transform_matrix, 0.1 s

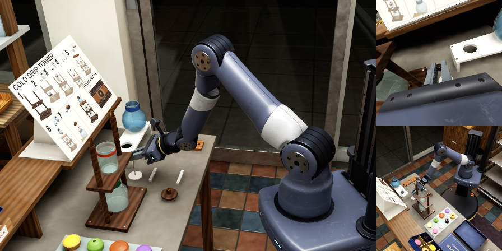R 475 -454 92, 79 -44 -42, -49 -87 0, 13. Base. Camera 583 888 1031, -19 -82 -53, -96 27 -7
matrix: 0.370 -0.488 0.790 0.475 -0.204 -0.873 -0.443 -0.454 0.906 0.003 -0.423 0.092; gripper: 0.013
base: 0.000 0.000 0.000

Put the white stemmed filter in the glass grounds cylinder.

matrix: 0.371 -0.488 0.790 0.475 -0.204 -0.873 -0.444 -0.455 0.906 0.004 -0.423 0.102; gripper: 0.000
